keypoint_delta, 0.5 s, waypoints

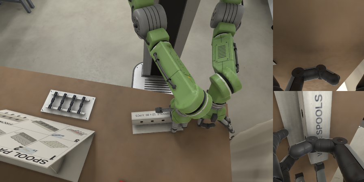R 152 655 227, 3 98 20, -7 -19 98, 22, tips 19 -62 147, 18 -25 94, -18 21 148, -18 -31 146. L 276 693 186, 2 96 -28, 99 -6 -14, 126, tips 18 99 131, 18 -112 119, -18 22 97, -18 103 128. Base. Camera 692, -1 89 45, 100 1 0

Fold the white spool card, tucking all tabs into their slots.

R500497498499499504499500495t500501500i500500501m500489496r500505499 L494514504517487499519510497t500500500i500516516m500500500r500500500 B500500500
